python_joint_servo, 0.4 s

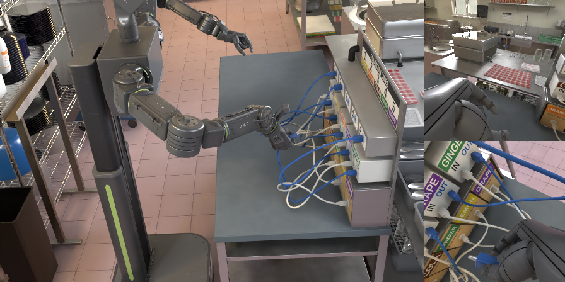R joints 84 58 -100 106 69 -42 153, 572 -165 247, 39 83 -41, 29 -53 -79, 3, tips 13 29 104, 13 52 106, 5 38 52, -9 36 47, -18 35 42. L joints 32 111 -51 133 31 -24 133, 446 364 332, 45 -54 -71, -76 -65 1, 15, tips 13 -20 104, 13 -59 105, 5 -36 63, -8 -34 55, -18 -33 50. Torso joints 816. Base. Camera 428 -1563 1178, -7 83 -55, 100 3 -9
right.servo_j([1.466, 1.005, -1.740, 1.856, 1.203, -0.731, 2.678])
right.gripper.move(0.003)
right.move_thumb(0.013, 0.029, 0.104)
right.move_index(0.013, 0.052, 0.106)
right.move_middle(0.005, 0.038, 0.052)
right.move_ring(-0.009, 0.036, 0.047)
right.move_little(-0.018, 0.035, 0.042)
left.servo_j([0.554, 1.939, -0.896, 2.328, 0.538, -0.422, 2.316])
left.gripper.move(0.015)
left.move_thumb(0.013, -0.020, 0.104)
left.move_index(0.013, -0.059, 0.105)
left.move_middle(0.005, -0.036, 0.063)
left.move_ring(-0.008, -0.034, 0.055)
left.move_little(-0.018, -0.033, 0.050)
torso.move(0.816)
base.move(0.000, 0.000, 0.000)

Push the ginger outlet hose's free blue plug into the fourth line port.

right.servo_j([1.442, 0.971, -1.659, 1.739, 1.297, -0.692, 2.861])
right.gripper.move(0.000)
right.move_thumb(0.015, 0.057, 0.092)
right.move_index(0.018, 0.023, 0.092)
right.move_ring(-0.009, 0.036, 0.046)
right.move_little(-0.018, 0.035, 0.043)
left.servo_j([0.555, 1.940, -0.896, 2.328, 0.538, -0.422, 2.317])
left.gripper.move(0.014)
left.move_little(-0.018, -0.033, 0.049)
